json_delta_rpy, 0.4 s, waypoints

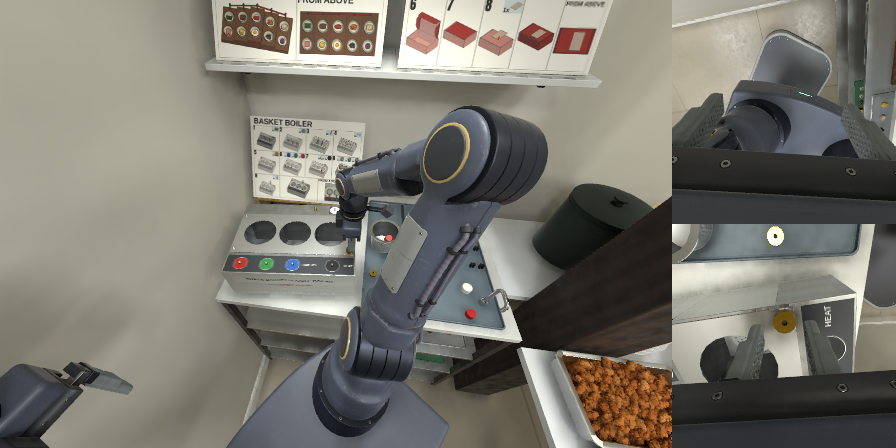R 289 -411 197, -2 -2 -100, -60 80 -1, 37. L 251 157 381, 0 0 -100, 34 -94 0, 110. Base. Head -47 48. Camera 25 -58 765, 46 -49 -74, -73 -68 0

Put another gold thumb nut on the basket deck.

{"right": {"position": {"x": -56.2, "y": -50.1, "z": 38.8}, "rotation": {"roll": 0.6, "pitch": -0.5, "yaw": -0.4}, "grip": 0.38}, "left": {"position": {"x": -0.9, "y": -0.5, "z": 0.3}}, "base": {"forward": 0.2, "left": 0.0, "turn_left": 0.1}}
